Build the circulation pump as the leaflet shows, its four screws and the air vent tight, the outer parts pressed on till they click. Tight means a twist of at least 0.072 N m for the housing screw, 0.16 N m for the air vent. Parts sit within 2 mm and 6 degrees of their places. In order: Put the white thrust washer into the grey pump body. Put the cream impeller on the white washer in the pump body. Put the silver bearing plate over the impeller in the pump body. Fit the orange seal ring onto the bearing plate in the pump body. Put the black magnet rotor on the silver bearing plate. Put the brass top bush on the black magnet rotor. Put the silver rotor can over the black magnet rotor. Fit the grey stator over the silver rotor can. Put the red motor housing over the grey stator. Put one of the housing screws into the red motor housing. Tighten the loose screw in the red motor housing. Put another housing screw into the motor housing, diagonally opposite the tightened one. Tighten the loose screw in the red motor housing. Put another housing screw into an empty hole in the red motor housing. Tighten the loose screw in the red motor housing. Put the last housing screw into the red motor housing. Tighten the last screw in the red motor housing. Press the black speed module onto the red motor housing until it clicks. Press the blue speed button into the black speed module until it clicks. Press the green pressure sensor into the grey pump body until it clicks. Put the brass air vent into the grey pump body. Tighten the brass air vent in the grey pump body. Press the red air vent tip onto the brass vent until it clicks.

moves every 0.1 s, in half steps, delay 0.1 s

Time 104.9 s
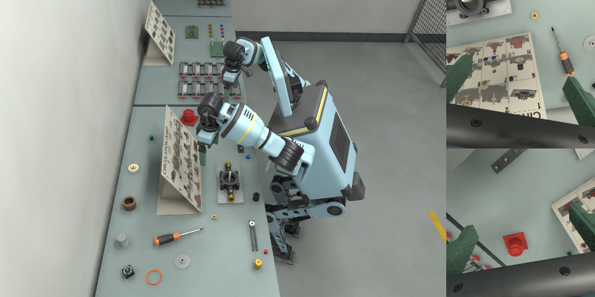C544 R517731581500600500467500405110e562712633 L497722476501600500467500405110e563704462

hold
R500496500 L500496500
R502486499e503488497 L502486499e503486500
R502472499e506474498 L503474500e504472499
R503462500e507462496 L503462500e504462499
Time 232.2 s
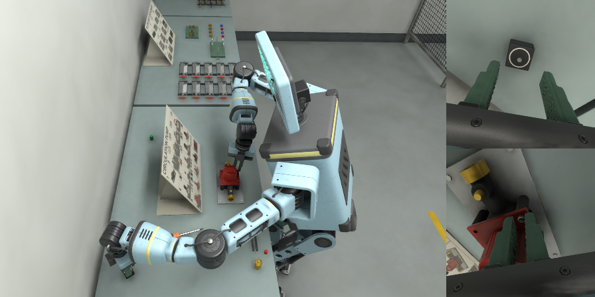C544 R528792519489598487599511492012e531717601 L425793400500600500562500421050e502735387

hold
hold
R500506500503502497500
R500510500508502493488
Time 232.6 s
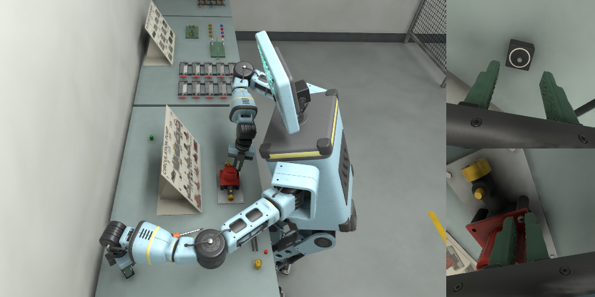C544 R528792519489599487599510494012e531717601 L425793400500600500562500421050e502735387

R500508500506500495500
hold
hold
R500502500500508500500
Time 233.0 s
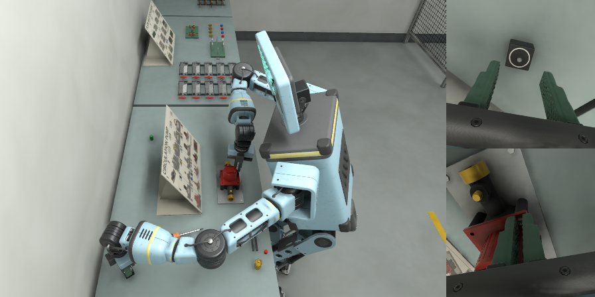C544 R528793519492599490600508494007e530717599 L426793400500600500562500421050e502735387

R500504500496546495500
R500504500492586491500e500510503
R500504500491604489500
R500504500492608491500
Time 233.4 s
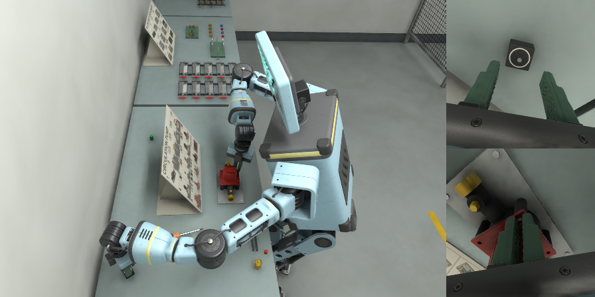C544 R528793519492599490592504461007e530718600 L425793400500600500562500421050e502736387

R500502500491610489500
R500502500489608491500
R500502500489610491500e502518506
R500502500490610488500
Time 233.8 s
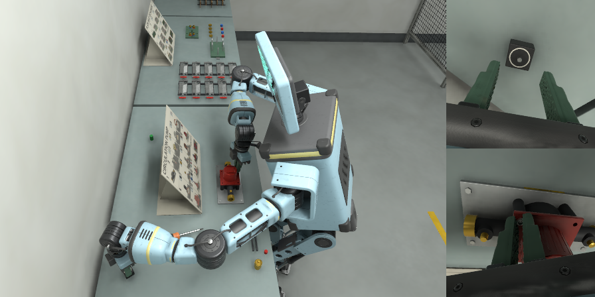C544 R528793519491599491535495406007e530722600 L425793400500600500562500421050e502736387

R500502500490608488500
R500502500489606491500e501518502
R500502500491608492500
R500502500489608491500
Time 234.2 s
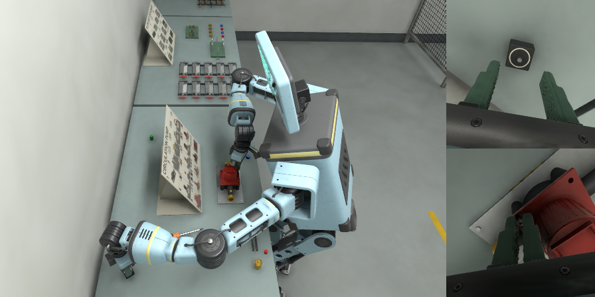C544 R528793519492599491454489412007e530725601 L425793400500600500562500421050e502735387

R500502500489606491500
R500502500489608491500e503520503
R500502500491608489500
R499502498491608489500
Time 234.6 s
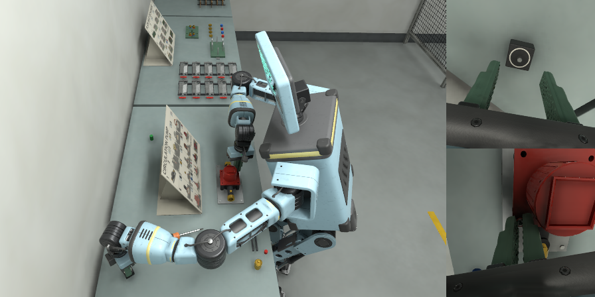C544 R528793519492599491404490475007e530730602 L425793400500600500562500421050e502736387

R499502498492608491500 L500500500
R499502498491608492500e503520500
R499502498489608491500
R499502498489608491500
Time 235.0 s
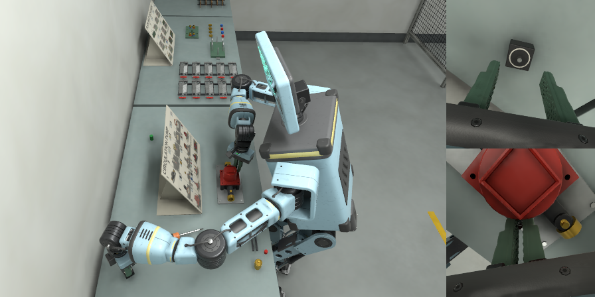C544 R528793519492599491416498554007e531735602 L426792400500600500562500421050e502736387

R499502498491608489500e503522500
R497502500492600491500
R497502500493562495500
R497502500496522498510
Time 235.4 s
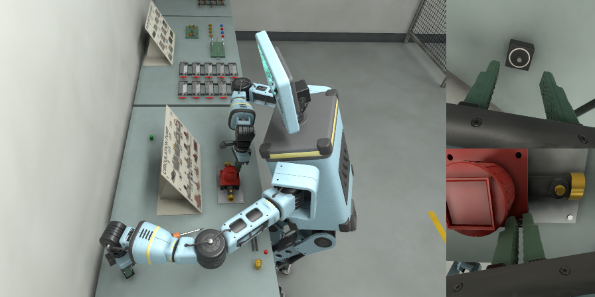C544 R528793519492599491481507598007e531739602 L426793400500600500562500421050e502735387

R497498500495502504505
R498494501494492508500
R503492503498454510500
R503496503506414513500e502476509
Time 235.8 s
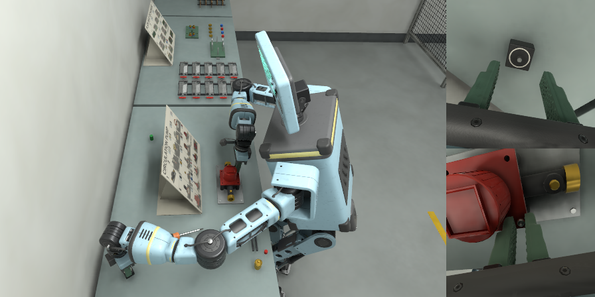C544 R528792519490599488488511599012e532740604 L425793400500600500562500421050e502735387

R501500502512396514500
R500500500512392514500
R500500500512394514500e497472500
R501500502513394515500
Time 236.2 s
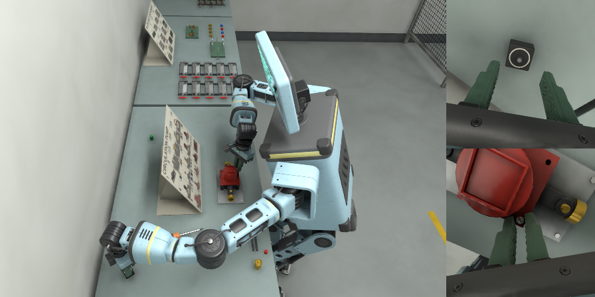C544 R528792520489598486425501566012e532735605 L426793400500600500562500421050e502735387

R502498499512392514500
R500500500513392512500
R498500501512394514500e499472498
R500500500512394514500
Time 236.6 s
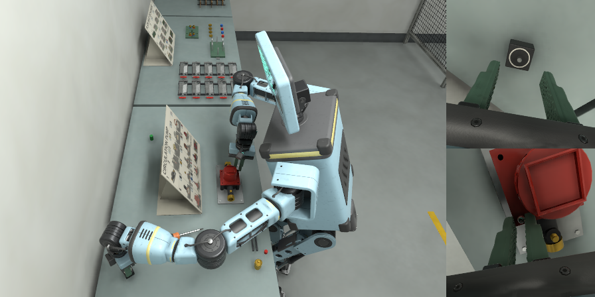C544 R528792520489598487401489500012e532730604 L426793400500600500562500421050e502735387

R500500500512394514500
R502500499512392514500
R500500500513392515500e498474494
R500500500513392515500
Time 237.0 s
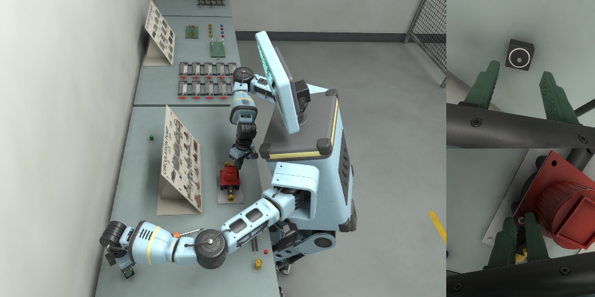C544 R528792520489598487442483420012e532725604 L426793400500600500562500421050e502736387

R500498500512394514500
R500498500512394514500e500476494
R500500500513394515500
R499500498515394514500
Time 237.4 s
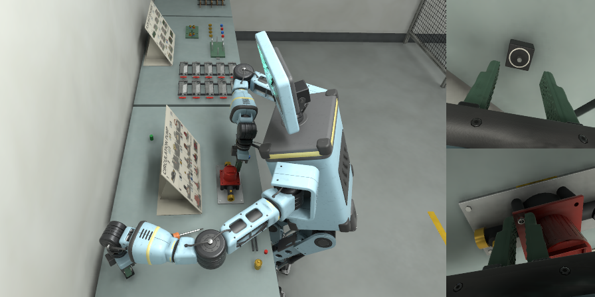C544 R528792520488598487520489403012e531720603 L426793400500600500562500421050e502736387

R500500500513392512500
R500500500512392514500e502476496
R499500498512394514500
R497500497512400514500
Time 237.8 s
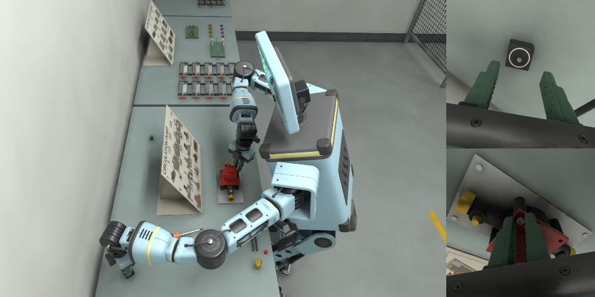C544 R528792520489598487585503448012e531715601 L425793400500600500562500421050e502735387

R497500497508438509500
R499500498503478503500
hold
hold
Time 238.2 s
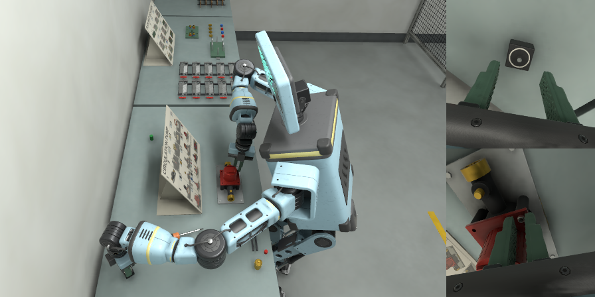C544 R528792519489598487599511494012e531713600 L426793400500600500562500421050e502735387

R500506500505502496500
R500510500509502492488
R500506500508500493500
hold
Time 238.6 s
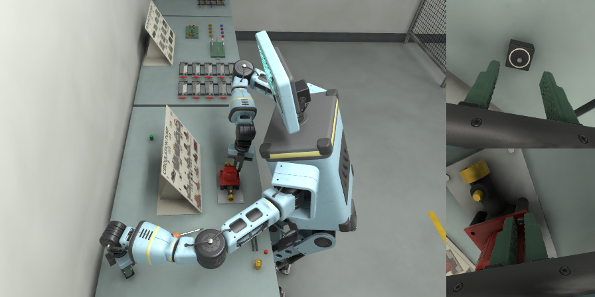C544 R528793519491599490599508494008e530713598 L426793400500600500562500421050e502735387

hold
R500502500500508500500
R498504501496546495500e500502500
R498504501492586494500
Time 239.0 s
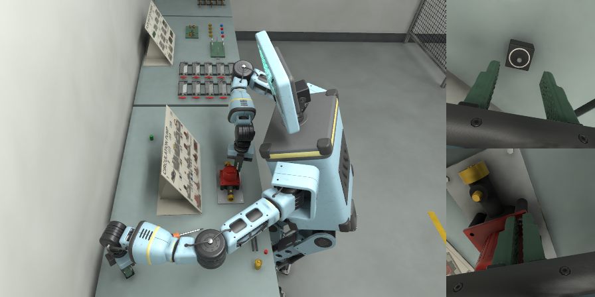C544 R528793519492599492599507492007e529713597 L426793400500600500562500421050e502735387

R500502500492604491500
R500502500492608491500
R500502500491610489500e500516503
R500502500489610491500
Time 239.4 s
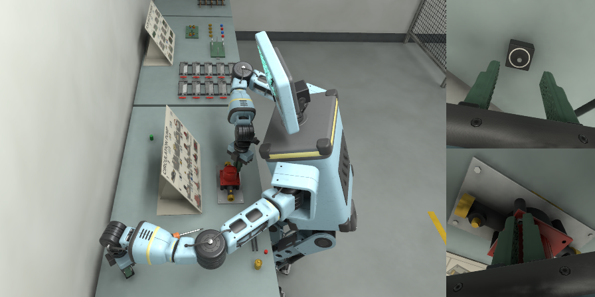C544 R528793519492599492570500428007e529715598 L425793400500600500562500421050e502736387

R500502500491608489500
R500502500491608489500e501514504
R500502500491608492500
R502502499491608492500
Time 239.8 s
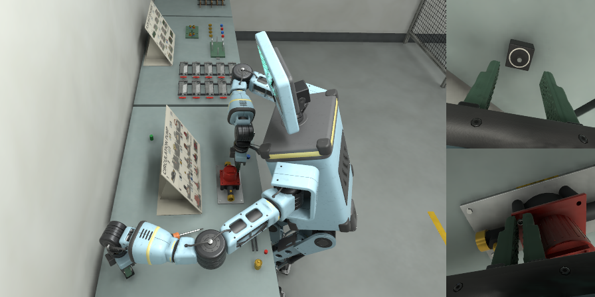C544 R528793519493599492494491401007e529718599 L426792400500600500562500421050e502736387

R502502499489608491500e501518504
R502502499489608491500
R502502499489606491500
R502502499492606491500
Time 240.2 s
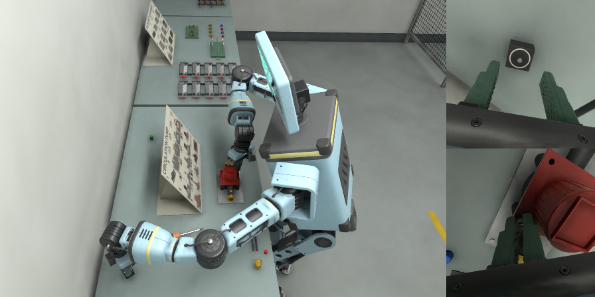C544 R528793520492599492422489438007e529722600 L426793400500600500562500421050e502736387

R500502497492608491500e500514503
R500502497489608491500
R499502498489608491500
R499502498492606491500e500518503
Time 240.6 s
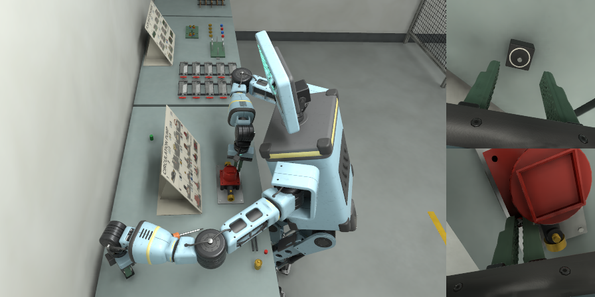C544 R528793520493599492401494515007e530725601 L425792400500600500562500421050e502735387

R499502498492608491500
R499502498491608492500
R499502498491608492500e503518503
R499502498492600491500
